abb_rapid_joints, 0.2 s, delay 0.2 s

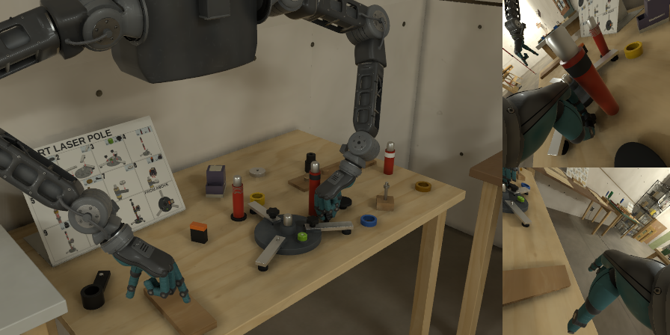R joints -20 82 -35 121 30 -14 22, 299 -308 122, 0 0 -100, 75 67 0, 71, tips 15 -12 123, 16 105 124, 6 44 77, -10 40 71. L joints 16 73 -82 103 111 -28 -107, 182 302 21, 0 -1 -100, 17 99 -1, 9, tips 15 -29 124, 16 -62 125, 7 -44 63, -10 -42 57. Torso joints 449. Base. Camera 1099 -698 805, -71 56 -42, 63 78 -2
T_ROB_R: MoveAbsJ [-20.0,82.2,-35.3,121.1,29.7,-14.5,21.6], vmax, fine, tool0;
T_ROB_R: g_MoveTo 71.1;
T_ROB_R: Set_thumb [15.3,-11.6,123.2];
T_ROB_R: Set_index [15.7,105.4,123.8];
T_ROB_R: Set_middle [6.1,43.8,76.6];
T_ROB_R: Set_ring [-10.1,39.8,71.0];
T_ROB_L: MoveAbsJ [16.2,73.3,-81.7,103.0,110.7,-28.3,-107.3], vmax, fine, tool0;
T_ROB_L: g_MoveTo 9.3;
T_ROB_L: Set_thumb [14.7,-28.6,123.9];
T_ROB_L: Set_index [15.7,-61.6,125.0];
T_ROB_L: Set_middle [6.6,-44.1,62.9];
T_ROB_L: Set_ring [-10.0,-42.0,56.6];
Set_torso [449.2];
Set_base [0.0,0.0,0.0];

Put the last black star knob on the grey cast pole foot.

T_ROB_R: MoveAbsJ [-19.9,82.1,-35.4,121.1,29.8,-14.5,21.5], vmax, fine, tool0;
T_ROB_R: g_MoveTo 53.9;
T_ROB_R: Set_thumb [14.4,-1.0,124.1];
T_ROB_R: Set_index [14.7,88.8,125.7];
T_ROB_R: Set_middle [6.2,44.0,74.1];
T_ROB_R: Set_ring [-10.0,40.0,65.8];
T_ROB_L: MoveAbsJ [16.6,75.1,-81.5,105.4,109.9,-28.6,-105.8], vmax, fine, tool0;
T_ROB_L: g_MoveTo 0.0;
T_ROB_L: Set_thumb [15.3,-39.0,121.3];
T_ROB_L: Set_index [17.3,-50.7,121.4];
T_ROB_L: Set_middle [6.6,-45.1,62.4];
T_ROB_L: Set_ring [-10.0,-42.8,55.8];
